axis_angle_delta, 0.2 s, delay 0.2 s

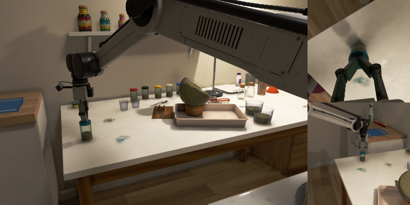R 888 296 94, 0 0 -100, 95 -31 0, 1. Camera -87 360 455, 89 -35 -30, -37 -93 -2

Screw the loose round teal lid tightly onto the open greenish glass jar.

position: 0.0 0.0 0.6; rotation: -0.04 0.26 -0.96 0.8; gripper: 0.0
